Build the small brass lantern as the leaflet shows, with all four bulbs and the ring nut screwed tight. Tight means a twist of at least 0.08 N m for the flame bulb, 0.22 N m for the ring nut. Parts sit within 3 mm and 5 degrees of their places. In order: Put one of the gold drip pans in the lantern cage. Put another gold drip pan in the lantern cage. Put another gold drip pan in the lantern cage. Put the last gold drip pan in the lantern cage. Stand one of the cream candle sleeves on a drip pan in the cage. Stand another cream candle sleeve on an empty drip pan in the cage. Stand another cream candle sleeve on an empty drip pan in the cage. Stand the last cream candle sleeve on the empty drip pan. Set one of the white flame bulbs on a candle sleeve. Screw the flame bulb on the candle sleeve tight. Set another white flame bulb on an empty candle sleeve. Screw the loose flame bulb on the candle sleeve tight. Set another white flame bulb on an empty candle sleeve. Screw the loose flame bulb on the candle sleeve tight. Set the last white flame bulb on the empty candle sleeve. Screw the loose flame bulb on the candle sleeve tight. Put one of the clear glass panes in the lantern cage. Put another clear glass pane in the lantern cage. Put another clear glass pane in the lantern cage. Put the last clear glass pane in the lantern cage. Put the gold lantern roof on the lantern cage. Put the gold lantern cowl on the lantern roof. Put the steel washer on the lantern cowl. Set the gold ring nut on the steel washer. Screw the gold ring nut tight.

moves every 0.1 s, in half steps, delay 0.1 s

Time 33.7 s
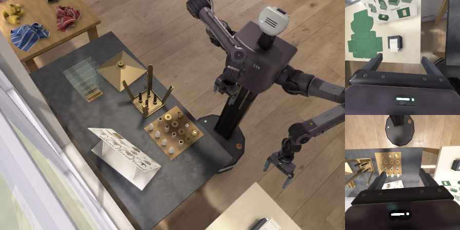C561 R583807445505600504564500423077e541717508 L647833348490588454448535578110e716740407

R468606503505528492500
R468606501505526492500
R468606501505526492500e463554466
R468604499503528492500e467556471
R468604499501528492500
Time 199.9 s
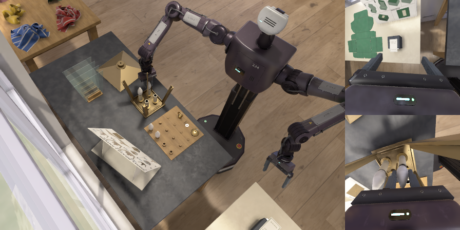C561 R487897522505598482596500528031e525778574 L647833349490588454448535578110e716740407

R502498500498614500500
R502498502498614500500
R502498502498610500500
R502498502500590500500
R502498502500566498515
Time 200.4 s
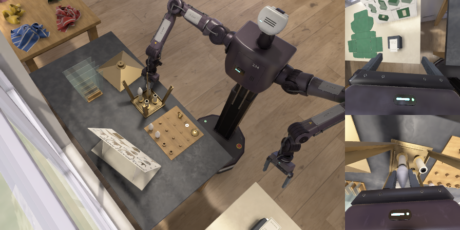C561 R487897522486598486571500429031e527775576 L647833349490588454448535578110e716740407

R502498502498540500509
hold
R502498500500470500500
R502498500500428498500
R502500500500404498500
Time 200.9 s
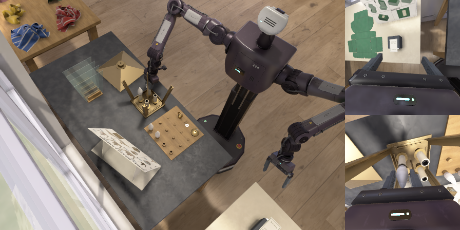C561 R487897522485598487566500425040e527775576 L647833349490588454448535578110e716740407

R504500500500390500500
R504498500500386500500
R504498500500386500500
R504498498500384500500
R504498500500388500500
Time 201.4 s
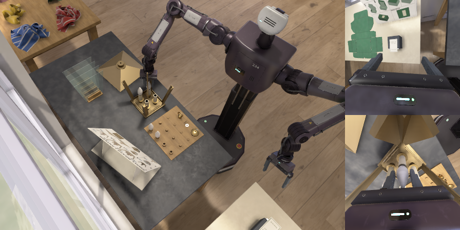C561 R487897522504598481598499521040e524779573 L647833349490588454448535578110e716740407

R502498500500410500500
R502498502500434502488
R504498502500460502500
R502498502500488500500
R502500500500530500500
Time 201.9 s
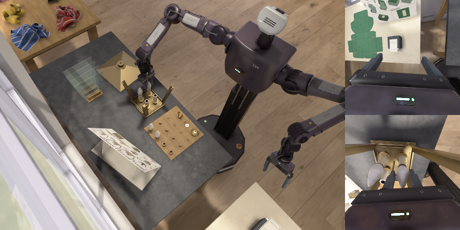C561 R487897522514598487565500576032e522783570 L647833349490588454448535578110e716740408

R502500500500570500500
R502500500500596500500
R502500500500610500495
R502500500500614500500
R502500502500614500500e511490513 Le498500498
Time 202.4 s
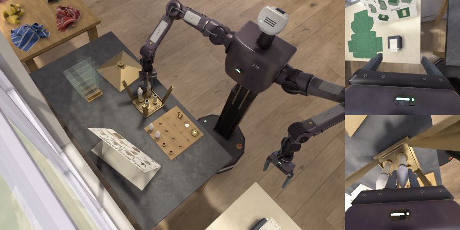C561 R487897522501598481600500506031e526776574 L647833349490588454448535578110e716740407

R502500502500614500500
R502500502498614500500
R502500502498592500500
R502500502500566498515
R502500502500540498509
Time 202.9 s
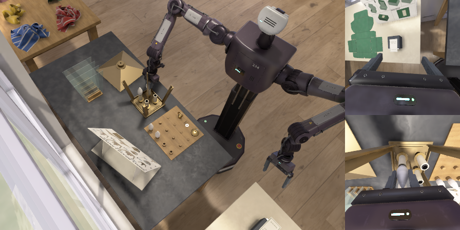C561 R487897522484598488561500421031e526776575 L647833349490588454448535578110e716740407

R502500500498512500500
R502500500498470500500
R502500500500430500500
R502498500500404500500
R504498500500390500500
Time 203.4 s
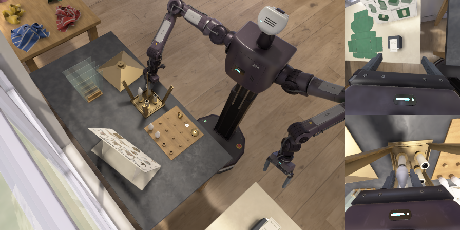C561 R487897522488598485578500438040e527775576 L647833349490588454448535578110e716740407

R502498500500386500500
R502498500500384500500
R504498500500384500500
R504498502500390500500
R504498500500410502500
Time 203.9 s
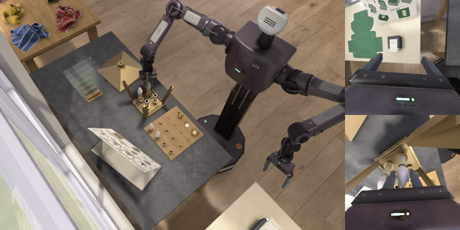C561 R487897522508598482591500542040e524780572 L647833349490588454448535578110e716740407

R504498500500434502488
R502498502502460500500
R502498500502480500500
hold
hold
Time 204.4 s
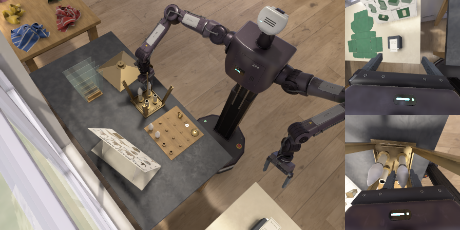C561 R487897522515598488563500577032e522783569 L647833349490588454448535578110e716740407

hold
R502500500500500500495
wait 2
R502500500498538500500
R502500500498576500500
R502500500500596500500
